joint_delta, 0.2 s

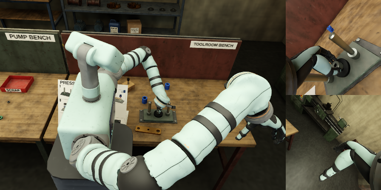R joints 136 70 -99 80 -103 96 -172, 507 -241 616, 0 0 -100, 100 0 0, 81, tips 13 -10 103, 18 89 104, 3 90 105. L joints 59 73 -97 117 -162 107 -55, 325 387 65, -4 -3 -100, 0 -100 3, 21, tips 13 -21 104, 18 -54 105, 4 -55 105. Torso joints 349. Base. Camera 176 -603 1083, 3 74 -67, 100 0 4

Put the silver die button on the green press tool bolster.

L517497476498511485516485t501484495i499509497m501505498 B500500500
